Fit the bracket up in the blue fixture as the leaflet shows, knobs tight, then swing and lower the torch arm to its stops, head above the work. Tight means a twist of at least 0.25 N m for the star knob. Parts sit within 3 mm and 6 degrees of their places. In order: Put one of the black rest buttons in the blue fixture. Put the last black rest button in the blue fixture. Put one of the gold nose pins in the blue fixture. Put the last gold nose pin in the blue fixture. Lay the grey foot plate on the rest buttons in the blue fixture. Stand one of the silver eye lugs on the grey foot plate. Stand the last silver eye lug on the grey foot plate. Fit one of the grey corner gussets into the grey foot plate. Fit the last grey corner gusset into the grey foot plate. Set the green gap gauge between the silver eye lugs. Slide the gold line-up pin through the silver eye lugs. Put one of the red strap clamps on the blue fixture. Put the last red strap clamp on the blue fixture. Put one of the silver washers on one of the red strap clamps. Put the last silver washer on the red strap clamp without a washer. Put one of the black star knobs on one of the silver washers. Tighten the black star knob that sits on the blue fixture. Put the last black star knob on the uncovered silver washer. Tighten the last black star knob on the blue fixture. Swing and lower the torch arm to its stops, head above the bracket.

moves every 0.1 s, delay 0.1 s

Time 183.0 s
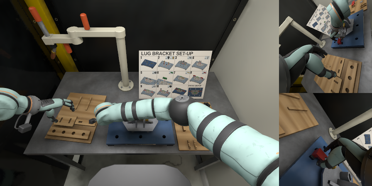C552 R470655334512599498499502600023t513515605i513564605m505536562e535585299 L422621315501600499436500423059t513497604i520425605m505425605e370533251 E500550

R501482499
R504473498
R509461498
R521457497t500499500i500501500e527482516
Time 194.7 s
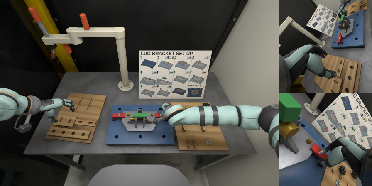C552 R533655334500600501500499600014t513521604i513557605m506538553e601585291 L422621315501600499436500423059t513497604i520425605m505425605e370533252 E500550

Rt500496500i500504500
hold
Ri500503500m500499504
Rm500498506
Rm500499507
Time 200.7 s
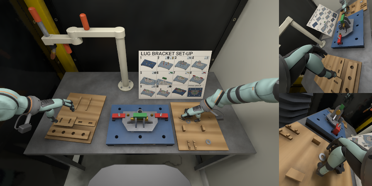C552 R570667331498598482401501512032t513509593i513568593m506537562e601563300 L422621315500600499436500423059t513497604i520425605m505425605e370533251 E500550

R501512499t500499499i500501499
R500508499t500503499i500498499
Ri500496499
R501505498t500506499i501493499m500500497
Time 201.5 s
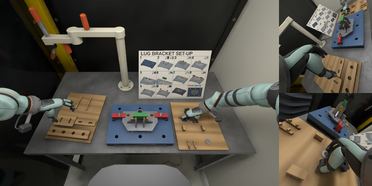C552 R571672332499599483401501513021t514515590i514560590m506537560e600568300 L422621315500600499436500423059t513497604i520425605m505425605e370533252 E500550

Ri500498500m500500497
Rt500504500i500498500m500500497
Rt500504500i500497500
Rm500500498
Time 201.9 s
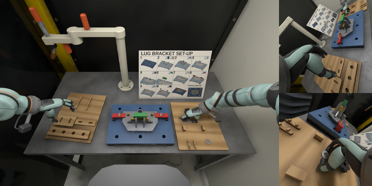C552 R571672332499599483401501513017t514519589i514558590m506537556e600569300 L422621315501600500436500423059t513497604i520425605m505425605e370533252 E500550

R500499498t500503501m500500498
R500496498t500503501i500497501m500500498
R500491499t500504500i500497500
R500487499m500501499
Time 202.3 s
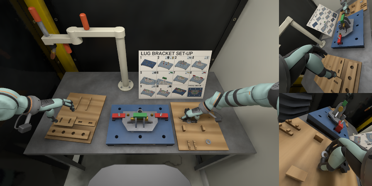C552 R570671331499598483401501513013t514521590i515556591m506537554e600568299 L422620315500600499436500423059t513497604i520425605m505425605e370533251 E500550

R500486499t501504499i501497499
R501486498t500502500i500498500
R501489499m500500502
R500493499t500501500m500499503
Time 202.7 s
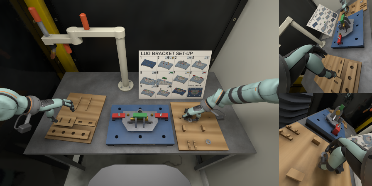C552 R571665331499599483401501513012t514523590i515555591m506538553e603563299 L422620315501600500436500423059t513497604i520425605m505425605e370533251 E500550

Rt500502499
Ri500497499m500499502
hold
hold
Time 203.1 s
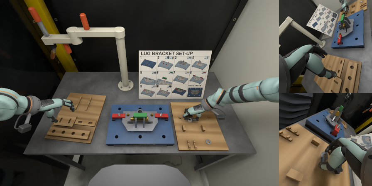C552 R571664331498598483401501513011t514523590i514555591m506537556e603561299 L422620315500600499436500423059t513497604i520425605m505425605e370533251 E500550

R499485499
R497470499500501500500e511476495
R488456499500504500500
R478448500500508500500
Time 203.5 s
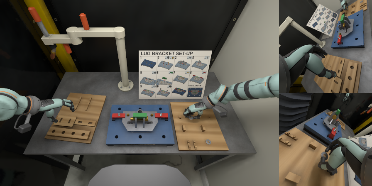C552 R569656331498599483401501514011t514523590i514555591m506537556e605556298 L422621315500600499436500423059t513497604i520425605m505425605e370533251 E500550

R465450500500512500500t500503499i501496499
R453457500501516500500m500500499
R445468501501519500500t500504499i501495498
R440478501500521499500m500501498
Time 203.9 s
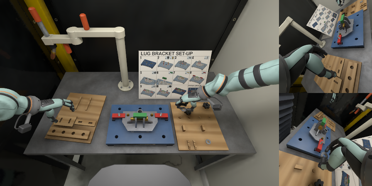C552 R552636332496599486406501535011t514523590i515555592m506537556e605537298 L422621315500600499436500423059t513497604i520425605m505425605e370533252 E500550

R438486501501522499500
R437491501501522499500t500505498m500501498
R436495500501522499500
R436499500502522499500
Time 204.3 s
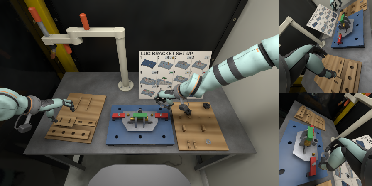C552 R524631333494599488423503564011t514523591i515555591m506538554e590530305 L422621315500600499436500423059t513497604i520425605m505425605e370533251 E500550

R435499500502522499500
R436500501501523499500
R436504501501523499500
R438510500501521499500e431518500
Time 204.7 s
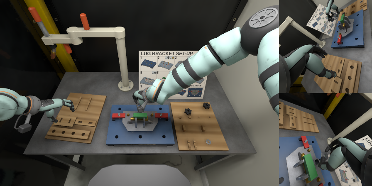C552 R496632333492599491449504586011t514523591i515555591m506538553e565532312 L422621315500600499436500423059t513497604i520425605m505425605e370533251 E500550

R448522500501518499500e442533497
R460532500501514500500t501503499i500497499m500500499e465550497
R477530499501508500500i500498500e482546497
R492523499t500501502i500498502m500499509
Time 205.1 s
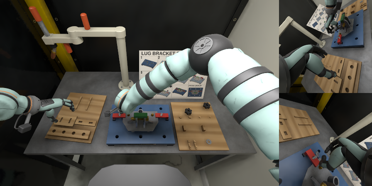C552 R476642334493599493472505596004t515528589i515550589m506538553e542545311 L422620315501600499436500423059t513497604i520425605m505425605e371533251 E500550

R499514500501501501500t500501502i500498502
R500507499t500503502i500497502e502514499
Rt500504501i500496501
Rt500504500i501495500
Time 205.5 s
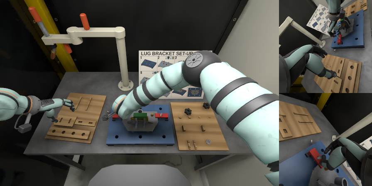C552 R474648334492600494473504596000t515530591i515547592m506537562e540555311 L422621315500600500436500423059t513497604i520425605m505425605e370533251 E500550

Rt500504499i501495499
Rt500504499
Rt500504500
Rt500499500i500499500
Rt500502498i500496498m500500499
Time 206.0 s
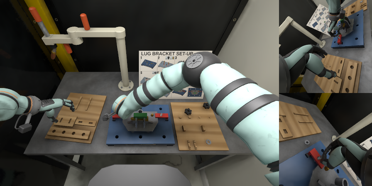C552 R474648334492600494473504596000t515534591i516543592m506537562e541555311 L422621315501600499436500423059t513497604i520425605m505425605e370533252 E500550

Rt501504497i501494497m500500497
hold
Rm500500497
Rm500500497
hold
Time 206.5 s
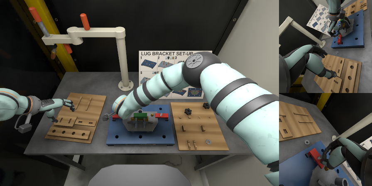C552 R474648334492600494473504596000t515533590i517542592m506537559e541555311 L422621315501600499436500423059t513497604i520425605m505425605e370533252 E500550

Rm500500498
Rt500499500i500502499m499500500
R501497499t499490501i498513500m500500503
R501495499t499484501i497520500m500500505
R499493500500501500500t499485500i497519501m500500505
R488492505501505502500t499489500i498512500
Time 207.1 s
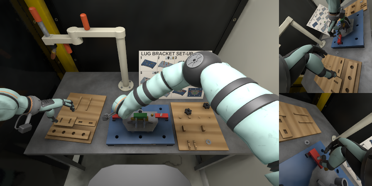C552 R474648334492600494473504596006t514526591i515552591m506537559e541555311 L422621315501600499436500423059t513497604i520425605m505425605e370533252 E500550

R475491511501509503500
R462494516502513504500t500497500e470519487
R456498518502515505500e467535481
R466501513502512504500e474536480
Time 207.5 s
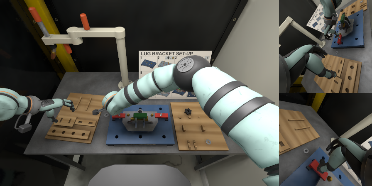C552 R463645339488599496486502599022t513516591i513564592m505537562e532558307 L422621315500600499436500423059t513497604i520425605m505425605e370533251 E500550

R480502508502508503500e481527483
R491503504502505502500e489519488
R498503501e495513493
hold
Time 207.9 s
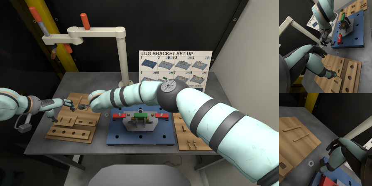C552 R452646343484599499500501600023t513515591i513564592m505537562e525570300 L422620315501600499436500423059t513497604i520425605m505425605e371533251 E500550

hold
hold
R500499498 L501500499
R500504498e505523497 L501504499e499509499
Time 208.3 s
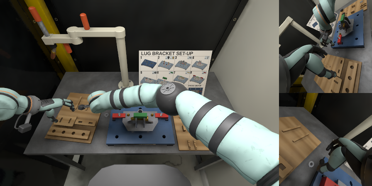C552 R452647344484599500500500600023t513515591i513564592m505537562e524571300 L422620315501600499436500423059t513497604i520425605m505425605e370533251 E500550

R500513498e511548494 L502512499e498520497
R501521499e511561490 L502520499e497528497
R502522500500500501500e507562486 L502521499e498529497
R502518500e503557482 L501518499e498525497
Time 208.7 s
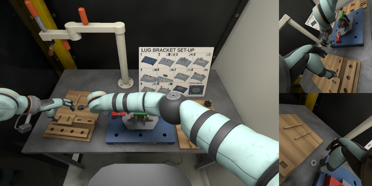C552 R451647342484599500500500600023t513515591i513564592m505537562e528583296 L422621314501600499436500423059t513497604i520425605m505424605e370535250 E500550

R501511499e497546478 L501511498e499518497
R502502499e493530478 Le499510497
Re494512486
hold
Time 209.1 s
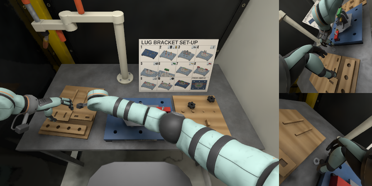C554 R452646340483599499500501600023t513515591i513564592m505537562e528596285 L422619311501600499436500423059t513497604i520425605m505424605e369536245 E500550

R502500499
hold
R501500500 L501499500
R501505499501500500500
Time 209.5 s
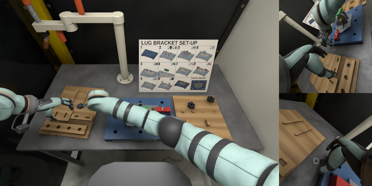C553 R452646340483599500500500600023t513515591i513564592m505537562e527597284 L422620311501600500436500423059t513497604i520425605m505424605e369536246 E500550

R501509498e499498502
R501508498e499497504
R501505499e499496503
R501503499e499496502
